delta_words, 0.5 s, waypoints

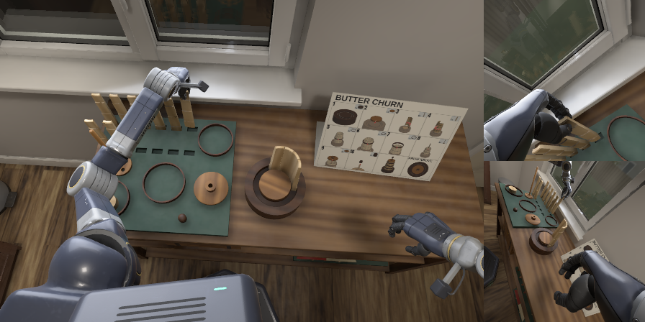R 389 842 145, 0 100 0, -54 0 84, 32, tips 15 23 124, 24 70 126, 6 70 125, -10 40 66, -22 38 59. L -183 946 632, 0 100 0, -6 0 -100, 5, tips 14 -36 124, 23 -55 126, 6 -57 125, -10 -42 56, -22 -42 51. Base. Camera 1195, 0 92 39, 100 0 0

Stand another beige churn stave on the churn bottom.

R right 0t500500500i499501500m500500500r500500500l500500500 L right 45 up 48 near 39 cw 27 close 5t504476490i498513495m500511495r501501501l500500500 B500500499
